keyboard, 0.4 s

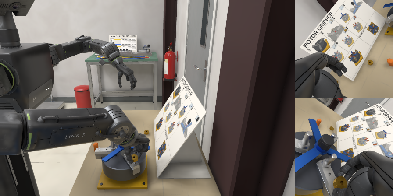R -46 416 525, 0 100 1, 49 -1 87, 19, tips 12 21 105, 20 52 106, 5 53 105, -8 36 47, -18 35 43. L -111 329 976, 0 100 0, -91 0 41, 55, tips 13 -5 104, 20 -73 106, 6 -73 105, -8 -34 56, -18 -33 50. Base. Camera 542, 0 38 93, 100 1 0

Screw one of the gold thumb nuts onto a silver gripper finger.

R> f4 x14
